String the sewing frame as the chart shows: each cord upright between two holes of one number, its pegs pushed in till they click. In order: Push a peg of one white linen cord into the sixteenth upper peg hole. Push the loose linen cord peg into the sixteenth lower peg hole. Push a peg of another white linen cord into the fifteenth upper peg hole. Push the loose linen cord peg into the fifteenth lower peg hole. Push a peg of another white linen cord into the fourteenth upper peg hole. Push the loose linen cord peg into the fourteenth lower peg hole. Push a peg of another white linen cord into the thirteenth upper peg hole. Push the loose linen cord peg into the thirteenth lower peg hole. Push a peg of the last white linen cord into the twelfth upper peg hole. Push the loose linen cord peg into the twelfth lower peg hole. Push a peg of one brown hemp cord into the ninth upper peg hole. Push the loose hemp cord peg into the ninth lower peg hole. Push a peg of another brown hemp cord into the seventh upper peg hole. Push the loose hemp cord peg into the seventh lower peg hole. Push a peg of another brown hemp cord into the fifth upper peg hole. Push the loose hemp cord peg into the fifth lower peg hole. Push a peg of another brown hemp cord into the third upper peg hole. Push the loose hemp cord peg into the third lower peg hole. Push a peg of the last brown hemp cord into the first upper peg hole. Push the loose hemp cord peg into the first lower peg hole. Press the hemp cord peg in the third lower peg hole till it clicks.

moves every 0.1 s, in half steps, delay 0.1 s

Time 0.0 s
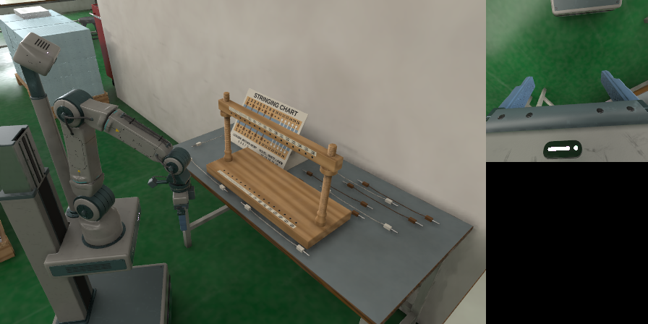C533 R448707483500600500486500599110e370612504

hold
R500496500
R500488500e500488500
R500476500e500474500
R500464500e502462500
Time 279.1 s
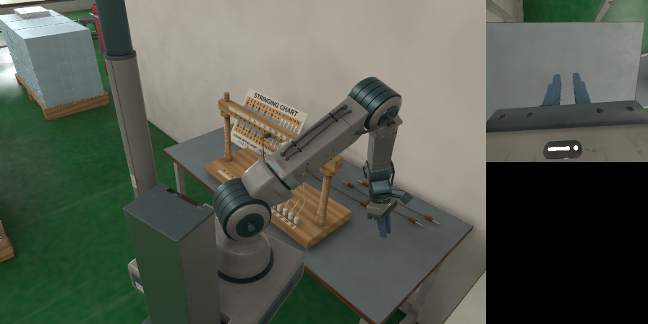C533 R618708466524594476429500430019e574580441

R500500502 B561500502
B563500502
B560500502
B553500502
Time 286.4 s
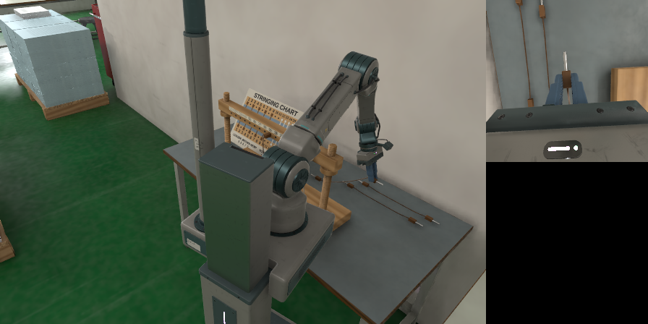C533 R629705538523594474425500434013e583583505

R511428489
R509430491500498500500
R509434491498496500500
R509438491498496500500
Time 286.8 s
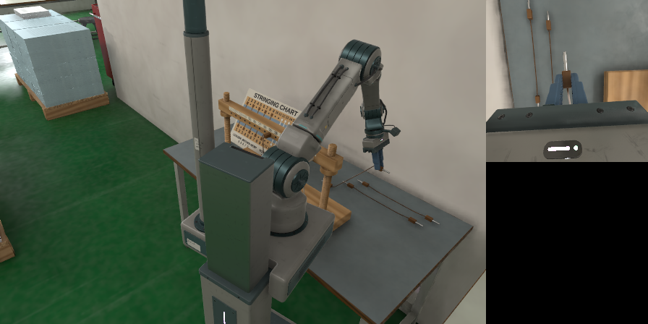C533 R631689536523594475426500433013e580573498

R509442491500496500500
R507446493500496500500
R505450493500496500500
R505454493500496500500
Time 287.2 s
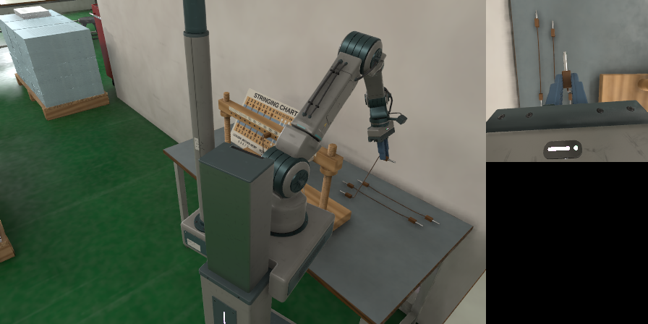C533 R633675534524594475428500430013e577565492

R505458491500494500500
R505460489500494500500
R501464488500494500500
R500468482500492500500
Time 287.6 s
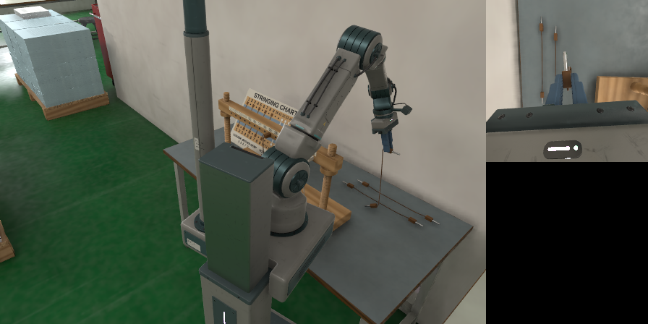C533 R634668532525594476431500428013e575562489

R497474476500492500500
R495478472500492500500
R492482467500490500500
R492486461500490500500
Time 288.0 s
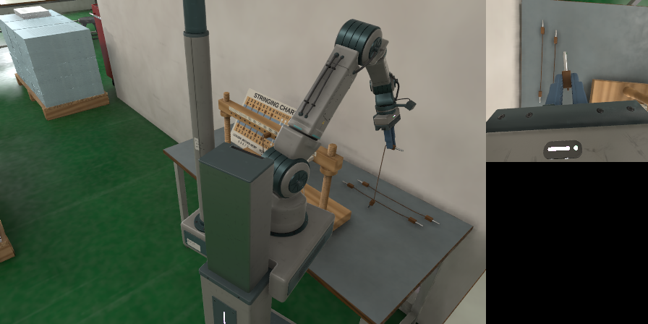C533 R633661527527594478436500423013e572556482

R489488459500490500500
R487492453498488500500
R486494447498488500500
R485496441500488500500
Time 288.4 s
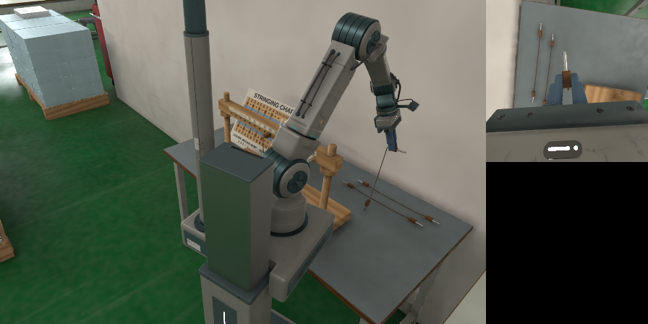C533 R631659517529594480443500418013e567551475

R487498441500488502500
R486500443500488502500
R486502447500490500500
R487502453500490500500
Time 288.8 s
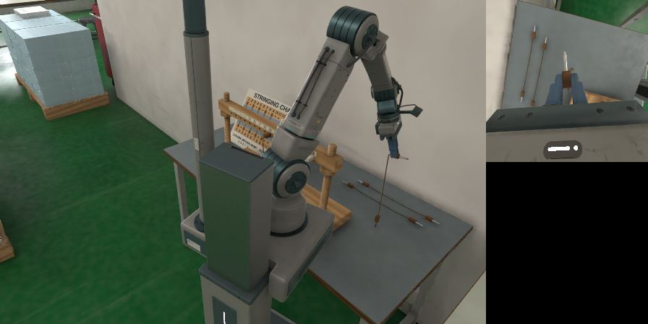C533 R628659505530594483450500413013e562546468

R489502459500492500500
R492500465500492500500
R493500471500494500500
R493498477500496500500
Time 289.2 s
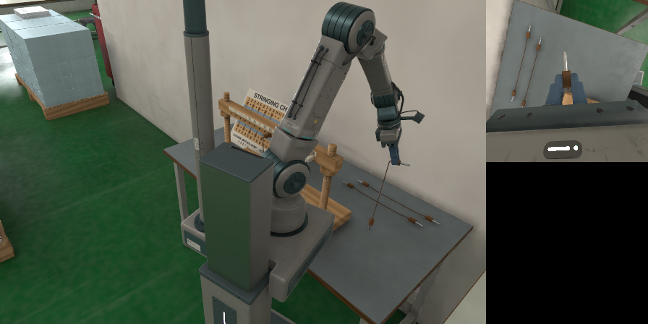C533 R626659498531594485455500411013e559544465

R496498482498496500500
R499498490
R499498494
hold
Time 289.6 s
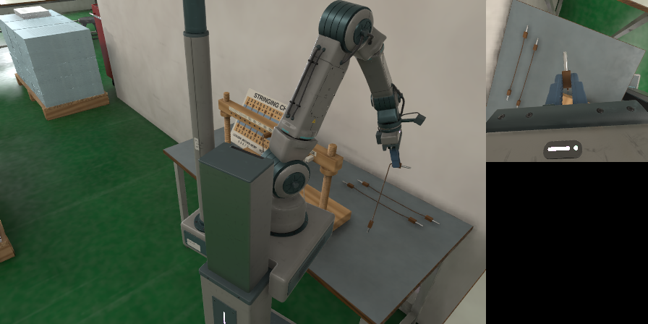C533 R625659494531594485458500409013e558543463

hold
hold
hold
hold
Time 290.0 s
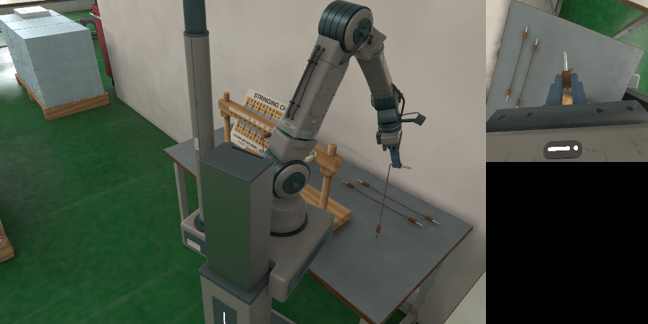C533 R625659494531594485457499410013e557543462

hold
hold
hold
hold
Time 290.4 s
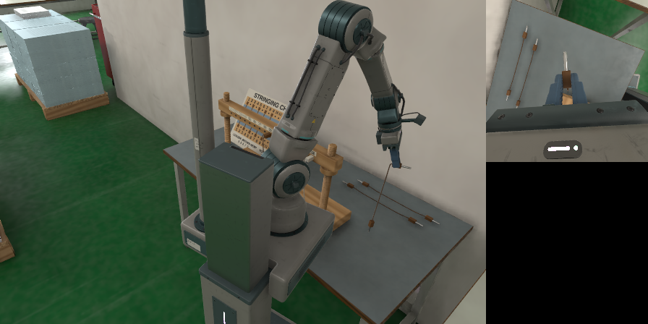C533 R625659494531594485457499410013e557543463

R500500502
R502500504 B498500500
R505500506 B496500500
R505500506 B495500500
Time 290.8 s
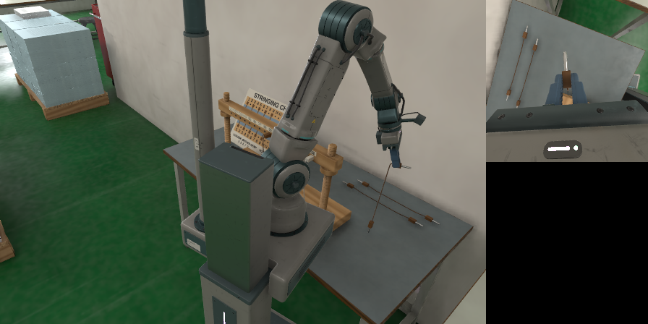C533 R625659494531594485457499410013e557543463

R505500509502500500500 B495500500
R508500513 B494500500
R510500513 B492500500
R511500513 B490500500
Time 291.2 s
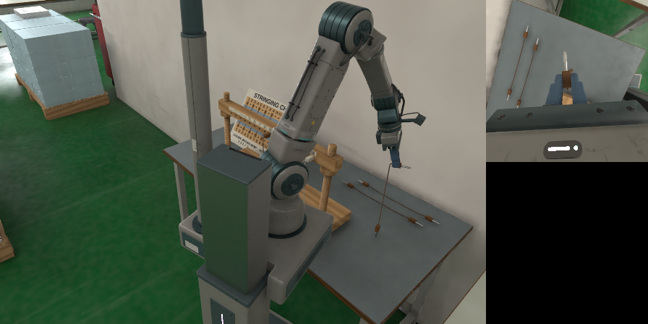C533 R625659494531594485457500410013e557544461

R512500515 B489500500
R514500519 B489500500
R514500521 B488500500
R514500521 B487500500
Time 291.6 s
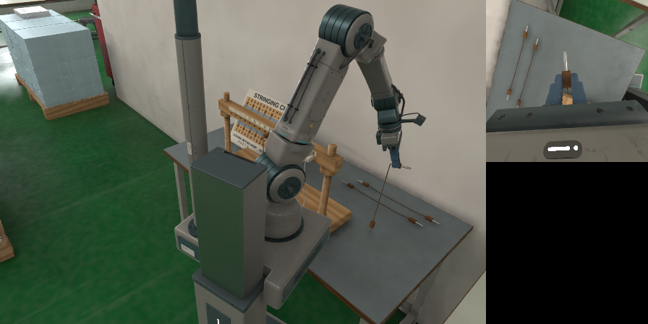C533 R625659494531594485457500410013e557546459

R517498522 B486500500
R517498524 B486500500
R519500524 B485500501
R519500524 B484500501
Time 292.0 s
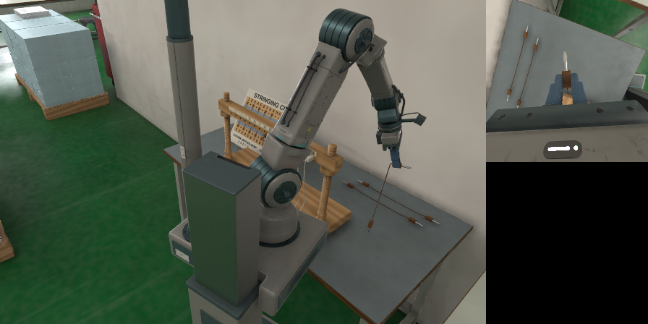C533 R625659494531594485457500410013e557547457

R519500526 B483500500
R519500528 B483500500
R519500528 B483500500
R519500528 B483500500
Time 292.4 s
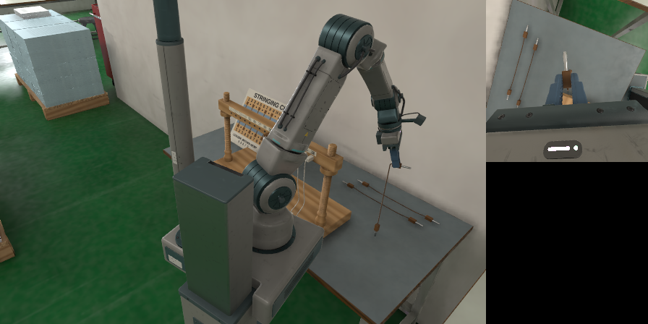C533 R625659494531594485457500410013e557550454

R519498528 B482500500
R521500530 B482500500
R521500528 B482500500
R521500528 B483500500
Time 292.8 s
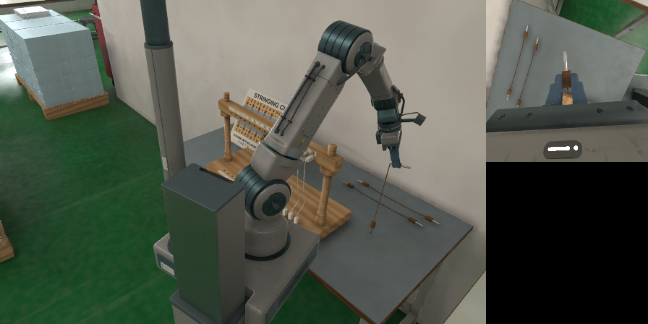C533 R625659494531594485458500409013e556553452

R519500528 B483500500
R519500528 B483500500
R519500526e521516510 B483500500
R519500526 B484500500
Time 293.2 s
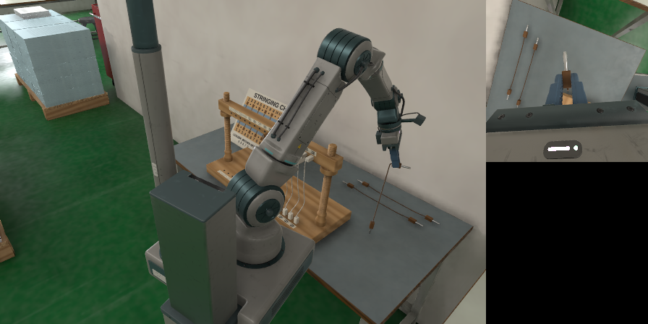C533 R625659494531594485458500409013e556557448

R519500524 B485500500
R517500526 B485500500
R517498522 B485500501
R516500520 B486500501
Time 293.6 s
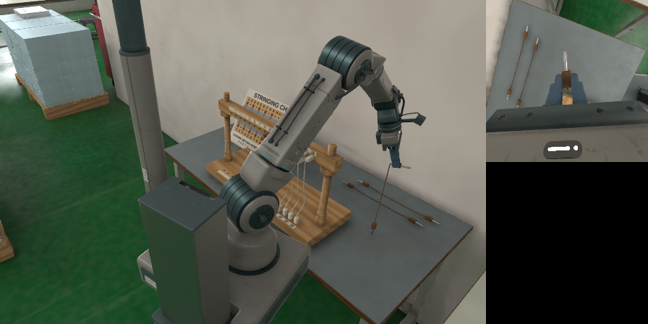C533 R625659494531594485458500409013e555560446

R516500520 B488500500
R514502519 B489500500
R512500517 B489500500
R510498515 B490500500
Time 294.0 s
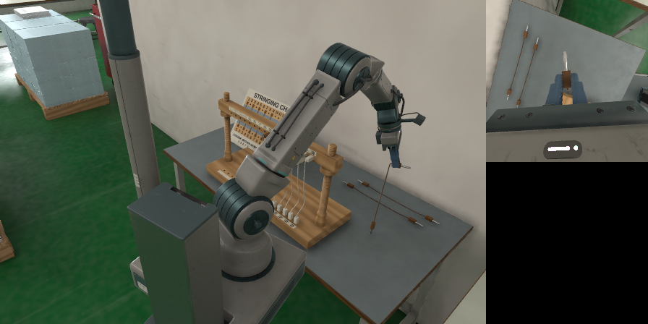C533 R625659494531594485458500409013e555563444

R510498513 B491500500
R510500513 B493500500
R507500511 B494500500
R505500509 B495500500
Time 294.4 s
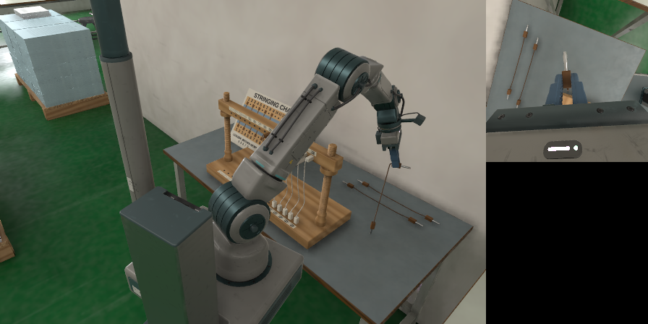C533 R625659494531594485458500409013e554565443

R505500506 B496500500
B497500500
R502500502
hold
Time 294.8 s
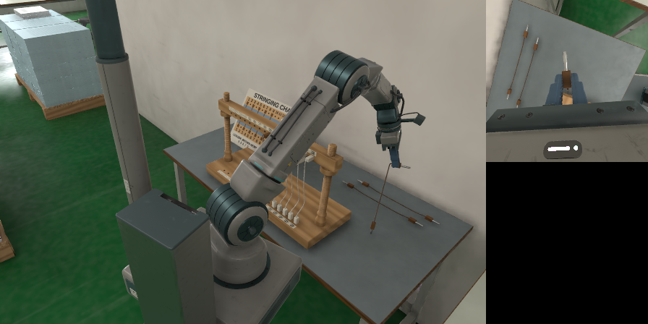C533 R625659494531594486458500409013e554566443

hold
hold
hold
hold
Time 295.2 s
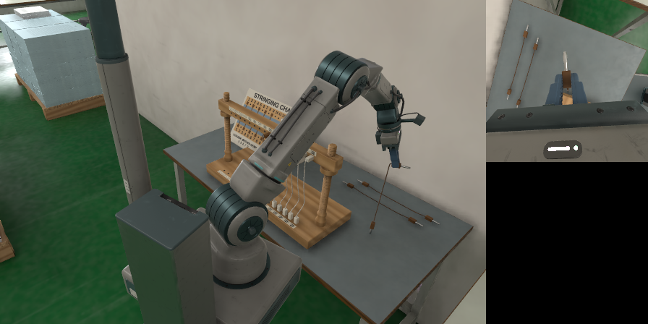C533 R625659494531594486458500409013e554566443

hold
hold
hold
R498500498
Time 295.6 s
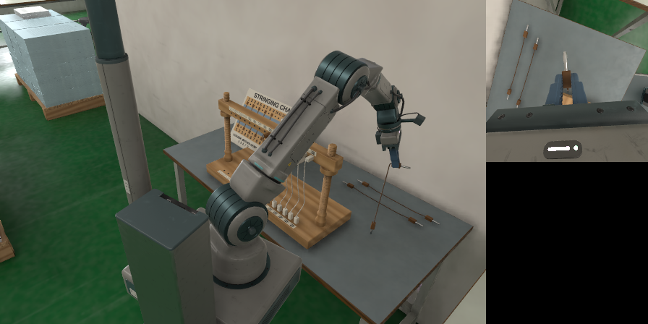C533 R625659494531594486458500409013e554566443

R493500495
R487500489500498500500
R482498486500496500500
R476500481500494500500
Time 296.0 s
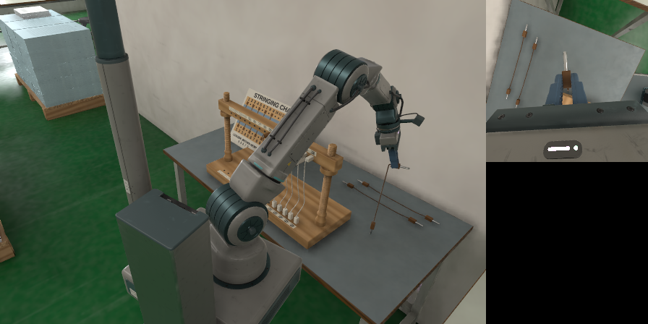C533 R623659493531594486458500409013e552564441

R471500475500494500500
R464500470500494500500
R460500466500492502500
R453500457500492502500
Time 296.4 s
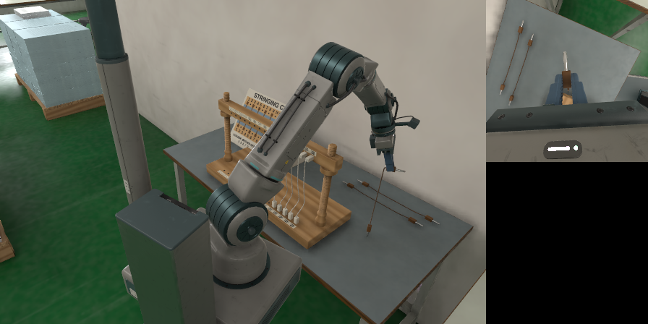C533 R618659488532594487462500408013e549560438

R448498449500490500500
R442496446500488500500
R438496447498488500500
R436498447498488502500
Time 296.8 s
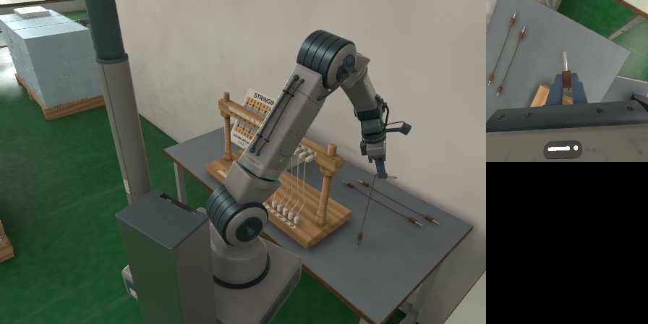C533 R607659478533594490469501405013e541551431

R434498449500488502500
R432500451500488502500
R430500453500486500500
R432500463498484500500
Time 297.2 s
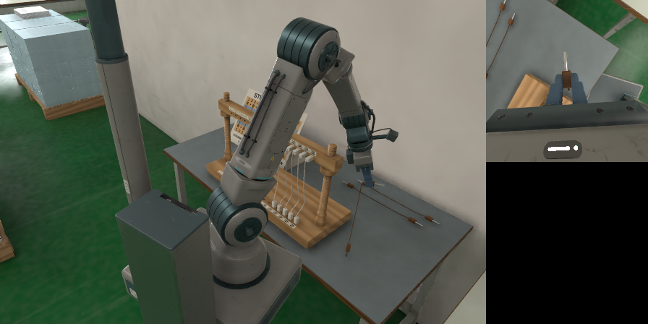C533 R593659467533594493478500403013e529544424

R430498472498484500500
R430500484500484502500
R429502496500482502500
R430502506500482500500
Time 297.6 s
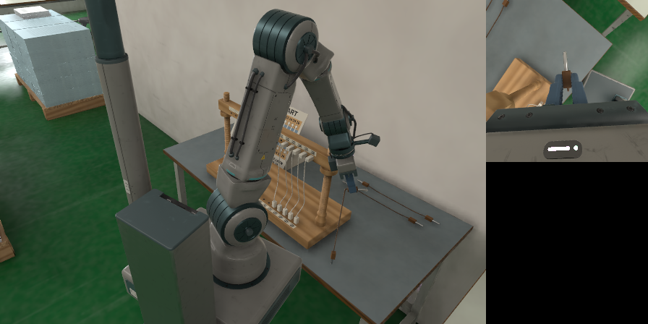C533 R579659461534594496489500401013e518540418

R431500516500482500500
R433500530500480502500
R434500542500480502500
R437502551500480500500
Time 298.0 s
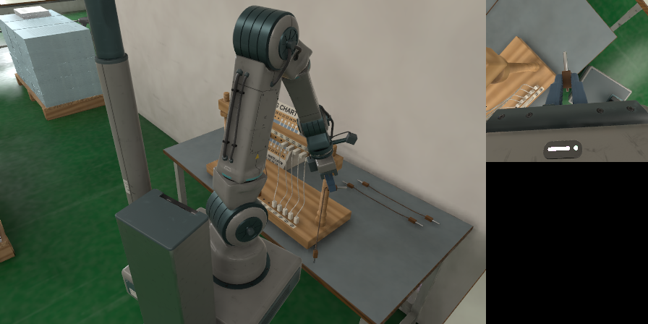C533 R564659464534594501503500400013e509538416

R438502555500480500500
R440504561500480502500
R443502567500482502500
R445498569500484500500
